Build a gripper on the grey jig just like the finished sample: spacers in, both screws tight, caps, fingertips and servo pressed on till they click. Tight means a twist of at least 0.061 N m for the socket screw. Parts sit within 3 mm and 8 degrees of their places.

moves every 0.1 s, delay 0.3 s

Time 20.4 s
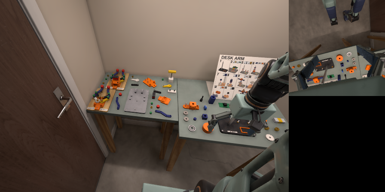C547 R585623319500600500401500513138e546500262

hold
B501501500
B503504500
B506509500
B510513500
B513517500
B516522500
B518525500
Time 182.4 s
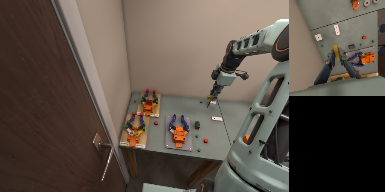C547 R595638381501600501488501401014e575526306

R475498471
R475498472
R475498473
R474498473
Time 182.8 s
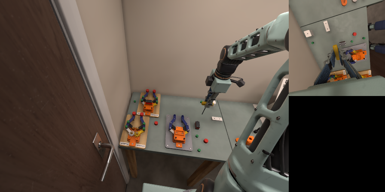C547 R584637369501600500488501401014e569517298

R474497473
R474497472
R475498471
R475498471
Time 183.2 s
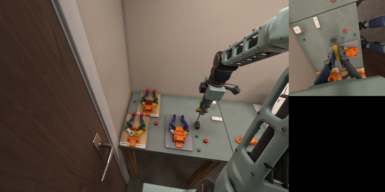C547 R573636357501600501487501401014e562510289

R477498475
R479499478
R483504482
R487509486
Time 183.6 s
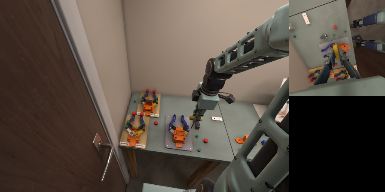C547 R562635344501600501487501401014e554505280

R493512492
R497513497
R499512500
R500509500
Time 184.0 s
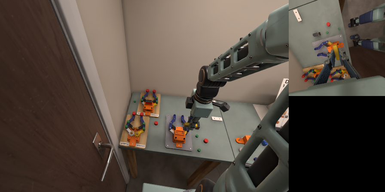C547 R554638335500600500488500401014e550503276

R500504499
hold
hold
hold
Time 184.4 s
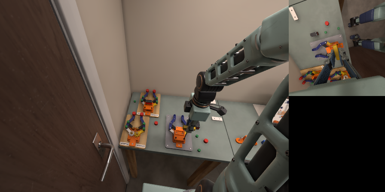C547 R554642335500600500488500401014e552504279

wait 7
R500499500
hold
hold
hold
hold
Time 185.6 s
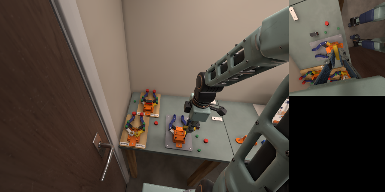C547 R554642335500600500488500401014e552504279

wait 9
R500501500
R500502500
hold
R500501500
R500501500
R500502501
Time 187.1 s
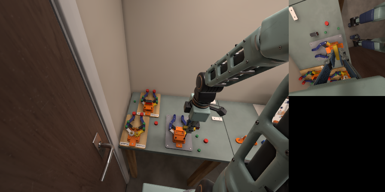C547 R554642335500600500488500401014e552504279

hold
R500501500
R500501500
R500502500
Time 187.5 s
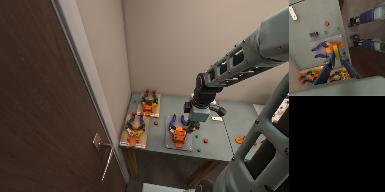C547 R554643335500600500488500401014e552504280

hold
R500501500
R500501499
R500502500
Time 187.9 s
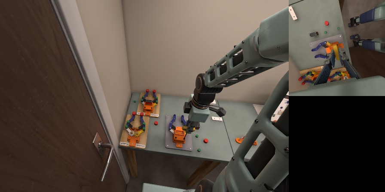C547 R554644335500600500488500401014e552504280

hold
R500501500
hold
R500502500
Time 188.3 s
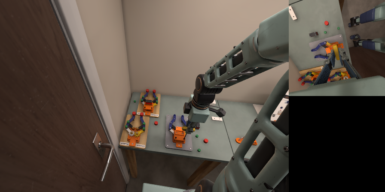C547 R554644335500600500488500401014e553505281

R500500500
hold
hold
hold
hold
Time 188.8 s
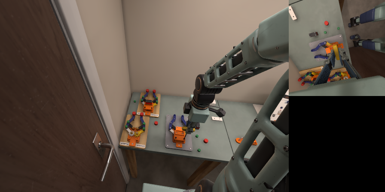C547 R554644335500600500488500401014e553505281

hold
R500501500
hold
R500502501
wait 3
R501501500
hold
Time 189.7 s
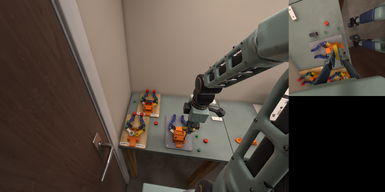C547 R554645335500600499488499401014e553505282

R500502500
hold
hold
R500501501
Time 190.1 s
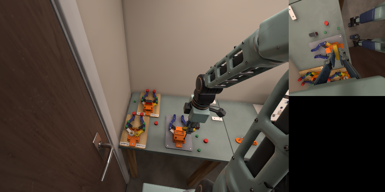C547 R554645335500600500488500401014e553505281

hold
R499502500
hold
hold
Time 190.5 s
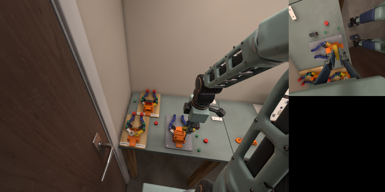C547 R554645335500600500488500401014e553505281

R500501501
hold
R500502500
hold
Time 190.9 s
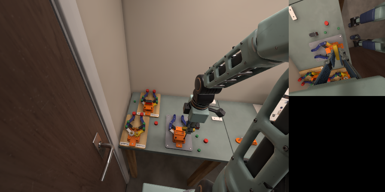C547 R553645335501600500487500401014e553505281

hold
hold
R500501500
hold
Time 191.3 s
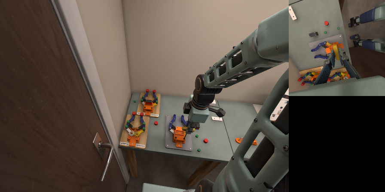C547 R554645335500600500488500401014e553505281

hold
R500502500
hold
hold
R500502501
hold
R500501501
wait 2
R500502500
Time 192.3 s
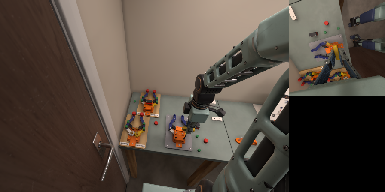C547 R554645335500600500488500401014e553505282

hold
hold
hold
R500501500
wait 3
R500499500
hold
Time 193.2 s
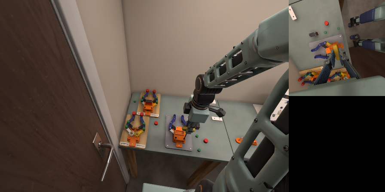C547 R554645335500600500488500401014e553505281

R500498500
R500498500
R500498500
hold
hold
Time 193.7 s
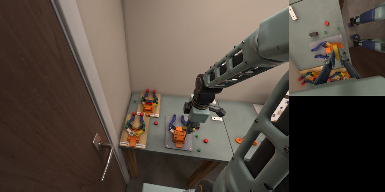C547 R554644335500600500488500401014e553504281

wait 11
R500500499
hold
hold
hold
hold
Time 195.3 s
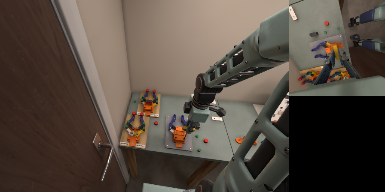C547 R554644335500600500488500401014e552504280

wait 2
R500501500
R500502500
R500503500
hold
R500502500
R500502500
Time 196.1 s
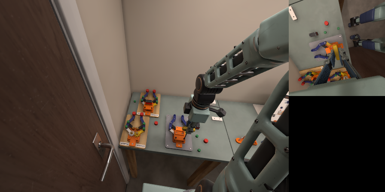C547 R554644334500600500488500401014e552504281

hold
R500500500
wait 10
R500501500
R500502500
hold
R500502500500502500500
R500502500500505500500
R500502500500507500500
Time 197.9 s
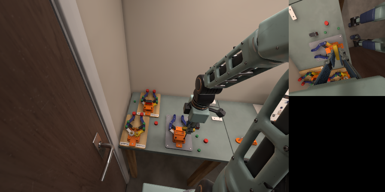C547 R554645335500600500488500401014e553505281

R500501500500508500500
R500502500500508500500
R500502500500508500500
R500501500500508500500
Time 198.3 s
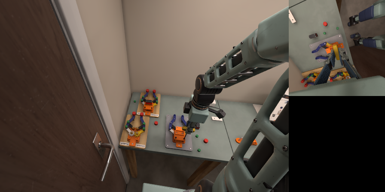C547 R554645335500600500480500402014e552505281

R500501500500509500500
R500502500500509500500
R500502500500508500500
R500502500500508500500
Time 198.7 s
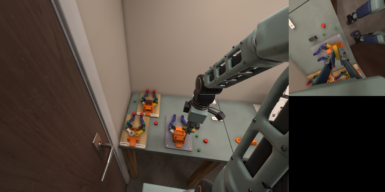C547 R554645335500600500470500405014e552505281

R500501500500508500500
R500501500500508500500
R500502500500508500500
R500502500500508500500
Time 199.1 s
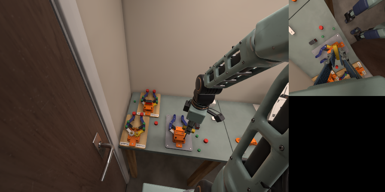C547 R554645335500600500457500410014e551505281

R500502500500508500500
R500501500500508500500
R500501500500508500500
R500502500500508500500
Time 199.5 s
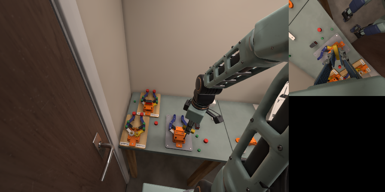C547 R554645335500600500446500416014e551504281

R500502500500508500500
R500501500500508500500
R500501500500508500500
R500502500500509500500
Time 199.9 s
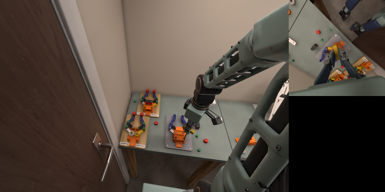C547 R554645335500600500436500423014e550504282

R500502500500509500500
R500502500500508500500
R500501500500508500500
R500501500500508500500
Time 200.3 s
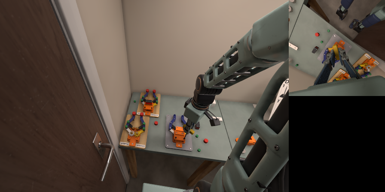C547 R554645335500600500427500432014e550504282

R500502500500508500500
R500502500500508500500
R499501500500508500500
R499501500500508500500
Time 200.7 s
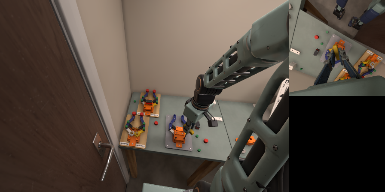C547 R554645335500600501419500441014e549504281

R500501500500508501500
R500502500500508501500
R500502500500508500500
R500502500500508500500
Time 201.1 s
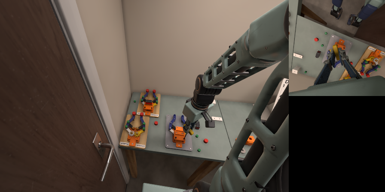C547 R554645335501600501413501451014e548504282

R500501500500508500500
R500501500500508500500
R500502500500508500500
R499502500500508500500
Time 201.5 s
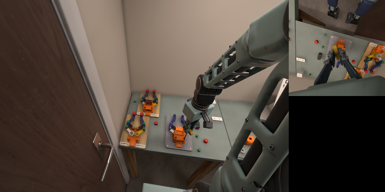C547 R554645335500600501408500460014e548504282

R499501500500508500500
R500501500500508501500
R500502500500509501500
R501502500500509501500
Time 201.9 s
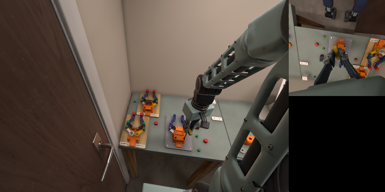C547 R553645335501600501404501473014e547504282

R500502500500508500500
R500501500500508500500
R500501500500508500500
R500502500500508500500
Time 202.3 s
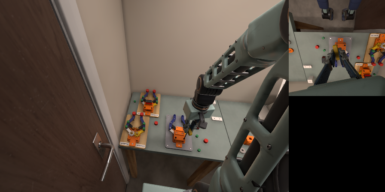C547 R554645335499600501401500486014e547504282

R500502500500508500500
R500501500500508500500
R500501500500508500500
R500502500500508500500
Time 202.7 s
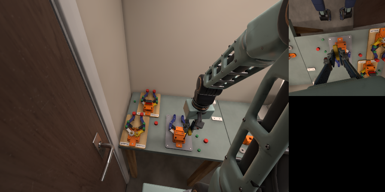C547 R554645335500600501400500498014e547504282

R500502500500508500500
R499501500500508500500
R499501500500508500500
R500502500500508500500
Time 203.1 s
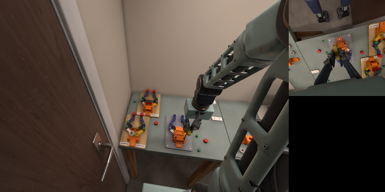C547 R554645335500600501400500508014e546504282

R500502500500508501500
R500502500500508501500
R499501500500508500500
R500501500500508500500
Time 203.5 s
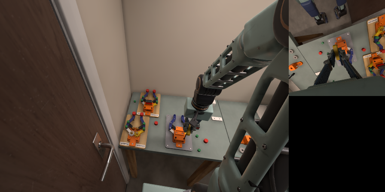C547 R554645335500600501402500522014e546504282

R500502500500508500500
R499502500500508500500
R499502500500508500500
R500501500500508501500
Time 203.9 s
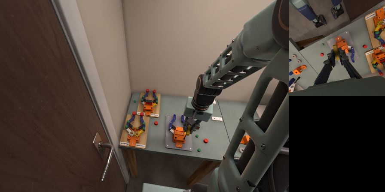C547 R554645334500600501406500533014e545504282

R500501500500508501500
R499502500500508500500
R500502500500508500500
R500502500500508501500
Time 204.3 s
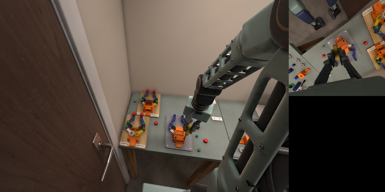C547 R554645334500600501411500545014e545504282

R500501500500509501500
R499502500500508500500
R500502500500508500500
R500501501500508500500
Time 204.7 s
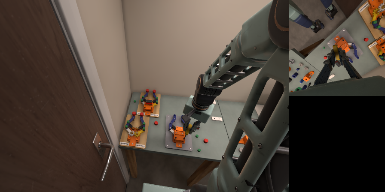C547 R554645334500600501417499555014e544504282

R499502501500508500500
R499502501500508500500
R500501501500508501500
R500501501500508501500
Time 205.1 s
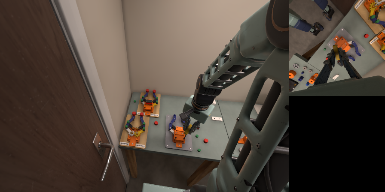C547 R554645335500600501424500565014e544504282

R500502500501508500500
R500502500501508500500
R500501501500508500500
R499501501500508500500
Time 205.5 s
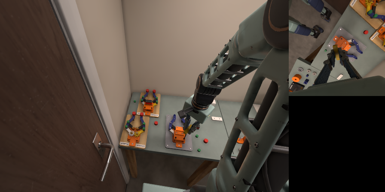C547 R554645335500600500433500574014e543504283

R500501501500508500500
R500502500501508501500
R500501500501508501500
R500501501500508500500
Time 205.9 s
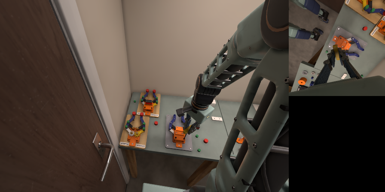C547 R554645334501600500441500581014e543504283

R500502501500508500500
R500502501500509500500
R500501500501509500500
R500501501500508500500
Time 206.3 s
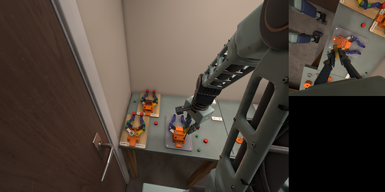C547 R554645335500600500452500588014e542504283

R500501501500508500500
R500502501500508500500
R500502500501508500500
R500501500501508500500
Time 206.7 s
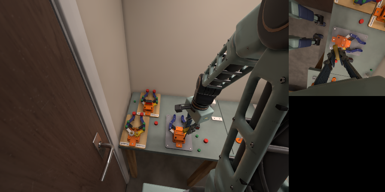C547 R554645335500600500464500593014e542504283

R500501501500508500500
R500501501500508500500
R500502501500508500500
R500502500501508500500
